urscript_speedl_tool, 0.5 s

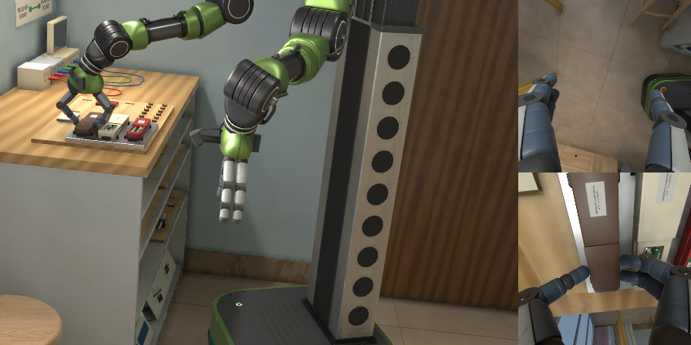R -389 575 1900, 5 100 -1, 100 -5 -5, 37, tips 0 -28 129, 12 27 130, -12 26 130. L -10 516 1302, -7 99 -10, -14 9 99, 126, tips 0 75 145, 12 -74 147, -12 -74 147. Base. Camera 1413, 3 33 94, 100 -10 0

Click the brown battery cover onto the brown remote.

speedl(in_tool([0.000, -0.002, 0.001, -0.02, 0.01, 0.00]), a=5) # right
rq_move(178) # right
set_thumb([0.000, -0.004, 0.001]) # right
set_index([0.000, 0.006, 0.002]) # right
set_middle([0.000, 0.004, 0.001]) # right
speedl(in_tool([0.000, 0.000, 0.000, 0.00, 0.00, 0.00]), a=5) # left
rq_move(0) # left
set_thumb([0.000, 0.000, 0.000]) # left
set_index([0.000, 0.000, 0.000]) # left
set_middle([0.000, 0.000, 0.000]) # left
set_base([0.000, 0.000, 0.000])
